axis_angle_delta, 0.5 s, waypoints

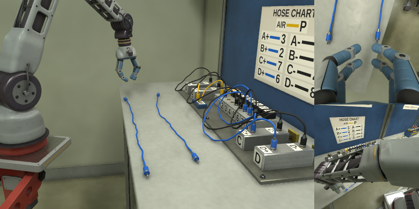R 786 -242 104, 2 -9 -100, -56 83 -9, 20, tips 18 -18 146, 18 18 147, -18 18 147, -18 -18 147. Base. Camera -469 -620 402, 93 18 -32, 19 -98 0

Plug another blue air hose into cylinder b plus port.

position: -1.8 2.0 -3.0; rotation: 0.77 0.00 -0.64 7.5; index: 0.0 0.0 0.0; middle: 0.0 0.0 0.0; ring: 0.0 0.0 0.0
